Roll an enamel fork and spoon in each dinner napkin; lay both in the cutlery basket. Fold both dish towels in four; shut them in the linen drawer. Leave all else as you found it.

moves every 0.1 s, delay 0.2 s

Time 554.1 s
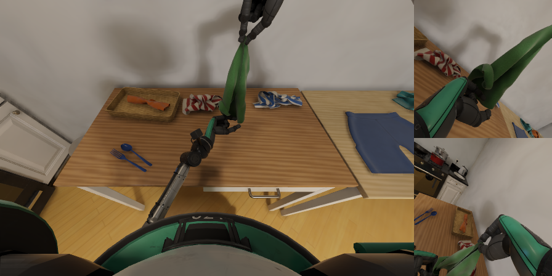C555 R525535350473595515417469546000t510538624i517549625m507545563r490542556l478542551e612541286 L530602341596504527527500404011t515472625i515435625m506457575r490460566l479461560e453607229 E500552

L501499501t500501500
L501499503t500505500i500494500
L502499504
L502500504
L504500503
L506500501e503499503
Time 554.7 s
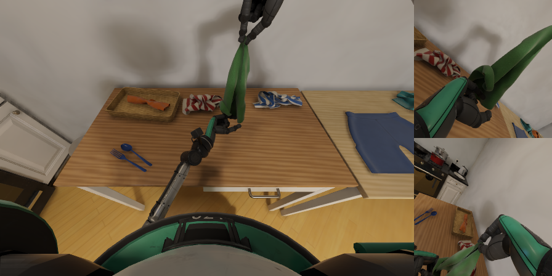C555 R525535350473595515417469546000t510538624i517549625m507545563r490542556l478542551e612541286 L530602342596504527527500404017t515475625i516430625m506457575r490460566l479461560e454607230 E500552

L507499500t500501500e502499503
L506499501e502500503
L506499501e502500503
L506499501e503500503
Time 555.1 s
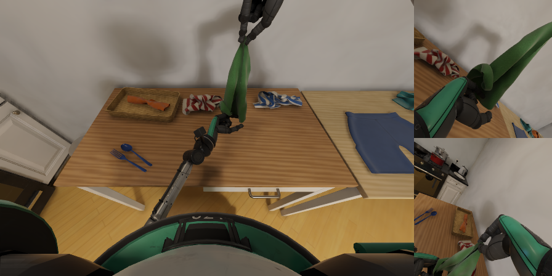C555 R525536350473595515417469546000t510538624i517549625m507545563r490542556l478542551e612541286 L533602342596504527527500404019t515477625i516429625m506457575r490460566l479461560e455607231 E500552

Le502500502
hold
L500500499
hold
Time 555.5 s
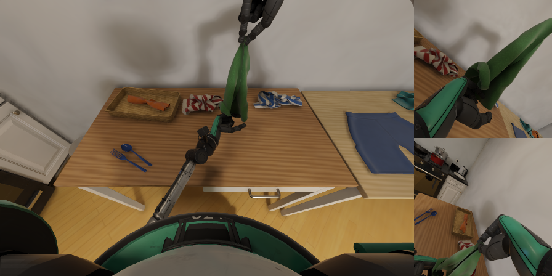C555 R525536350473595515417469546000t510538624i517549625m507545563r490542556l478542551e612541286 L535602343596504527527500404020t515477625i516429625m506457575r490460566l479461560e456607232 E500552

L500500500
hold
hold
hold
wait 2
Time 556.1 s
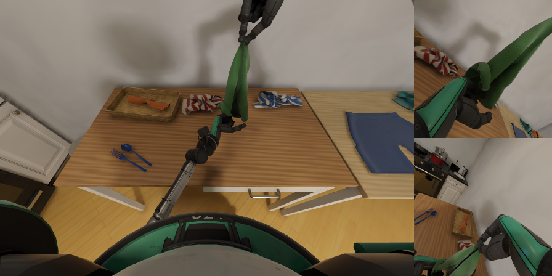C555 R525535350473595515417469546000t510538624i517549625m507545563r490542556l478542551e612541286 L535602343596504527527500404020t515477625i516429625m506457575r490460566l479461560e456607232 E500552

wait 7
L489500495
L477500490
L471501488
L471501487
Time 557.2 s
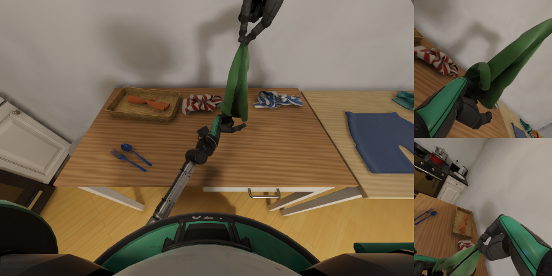C555 R525535350473595515417469546000t510538624i517549625m507545563r490542556l478542551e612541286 L533602342596504527527500404020t515477625i516429625m506457575r490460566l479461560e454607232 E500552

L471501487
R500500500500501500500 L472501488
R500500500500507500500 L475500491
R500500500500514499500 L478501494
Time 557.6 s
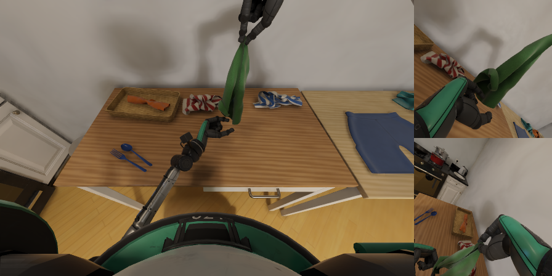C555 R525535350473595515417469546000t510538624i517549625m507545563r490542556l478542551e612541286 L522602337596505527527500404020t515477625i516429625m506457575r490460566l479461560e443606226 E500552

R499499500499518499500 L480500495
R499499501499518499500 L481499496
R499500501499518499500 L481500496
R499500501499518499500 L480500495
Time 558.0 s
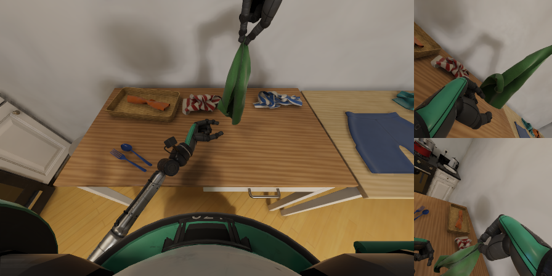C555 R525535351476595518425470560000t510538624i517549625m507545563r490542556l478542551e613540285 L512603334596505527527500404020t515477625i516429625m506457575r490460566l479461560e431604224 E500552

R499500501499518499500 L480500495
R498499500500518499500 L482500496
R499500500500519499500 L489500498
R499500500500519499500
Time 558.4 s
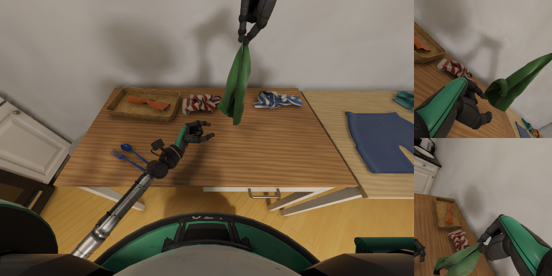C555 R525536351483596522443472577000t510538624i517549625m507545563r490542556l478542551e612537286 L504603332596505527527500404020t515477625i516429625m506457575r490460566l479461560e420600224 E500552

R499500500500519500500e490489509
R500499501500520500500
R499499501500519500500
R498500501500519499500
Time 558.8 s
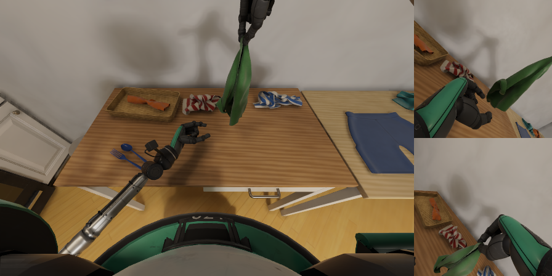C555 R525536351490596526465472590000t510538624i517549625m507545563r490542556l478542551e610535288 L501603331596504527527500404020t515477625i516429625m506457575r490460566l479461560e416599225 E500552

R498500500500519499500
R499500500500519500500
R499500501500519500500
R499500501500519499500
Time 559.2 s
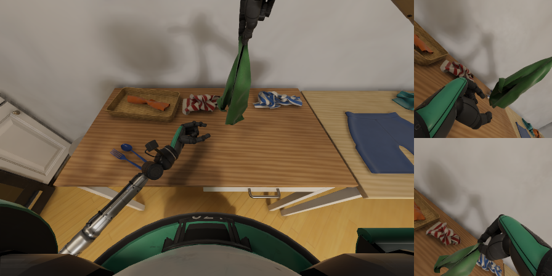C555 R525536352497596527491472596000t510538624i517549625m507545563r490542556l478542551e604532293 L501603331596504527527500404020t515477625i516429625m506457575r490460566l479461560e416599225 E500552

R499500501500520499500
R498500500500519500500t507519494e480485510
R498500500500519500500e483479507
R499499501500518499500e483479506
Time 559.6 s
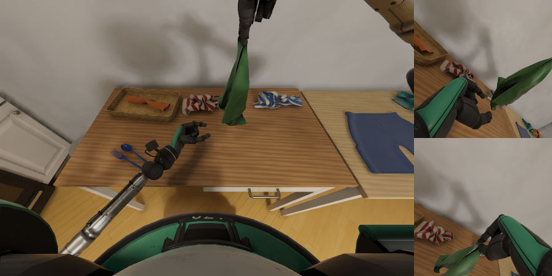C555 R525536352505596527517472594000t510538624i517549625m507545563r490542556l478542551e596529298 L501603331596504527527500404020t515477625i516429625m506457575r490460566l479461560e416599225 E500552

R500499500500512499500
Rt506520493
hold
hold
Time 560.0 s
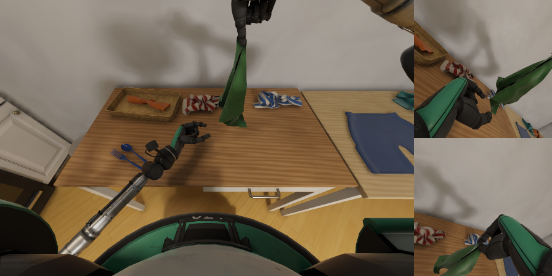C555 R525536352511596526539472588000t510538624i517549625m507545563r490542556l478542551e589522301 L501603331596504527527500404020t515477625i516429625m506457575r490460566l479461560e416598225 E500552

hold
hold
Rt507519493
hold
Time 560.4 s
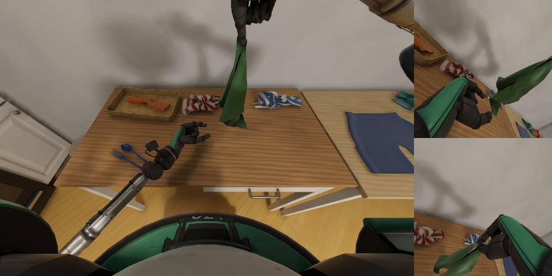C555 R525536352511596526539472588000t510539624i517549625m507545563r490542556l478542551e589522301 L501603331596504527527500404020t515477625i516429625m506457575r490460566l479461560e416598225 E500552

hold
hold
hold
hold
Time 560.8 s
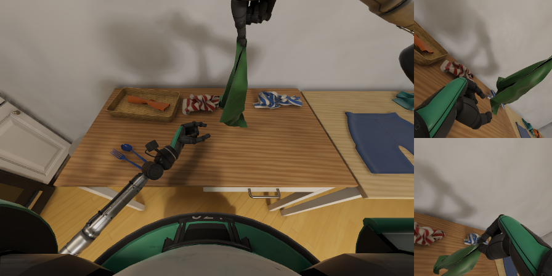C555 R525536352511596526539472588000t510539624i517549625m507545563r490542556l478542551e589522301 L501603331596504527527500404020t515477625i516429625m506457575r490460566l479461560e416598225 E500552

hold
hold
hold
hold
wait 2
